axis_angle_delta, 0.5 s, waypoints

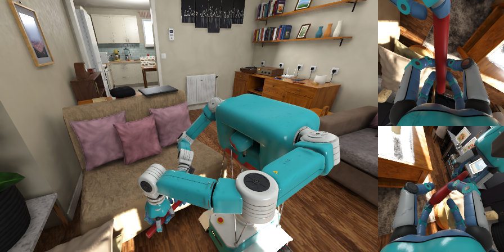R 495 24 721, 55 75 -37, 75 -64 -17, 38, tips 0 -26 123, 26 0 123, 0 26 123, -26 0 123. L 587 69 720, 0 0 -100, -94 34 0, 25, tips 0 19 122, 19 0 122, 0 -19 122, -19 0 122. Base. Camera 650 443 1293, -41 -79 -45, -88 47 -2

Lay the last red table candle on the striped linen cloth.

right position: 0.0 0.0 0.0; gripper: 0.8; thumb: 0.0 1.0 0.0; index: -1.1 0.0 0.0; middle: 0.0 -1.1 0.0; ring: 1.1 0.0 0.0
left position: 0.0 0.0 0.0; gripper: 1.1; thumb: 0.0 -1.5 -0.7; index: -2.1 0.5 -1.2; middle: 0.0 2.0 -1.0; ring: 2.1 0.5 -1.1
base: 0.0 0.0 0.0
